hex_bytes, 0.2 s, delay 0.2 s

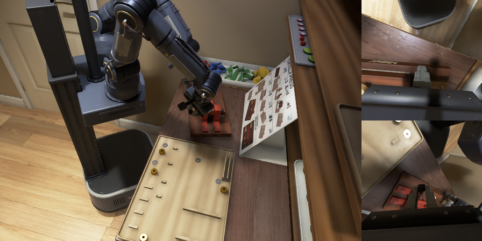R 70 689 763, -17 89 43, -63 -43 64, 17. L 61 791 1035, 0 100 0, -4 0 100, 0. Base. Camera 1601, 2 70 71, 100 -3 0

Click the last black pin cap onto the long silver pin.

57691787C8749409DBFFF800800800800800800FF0800800800
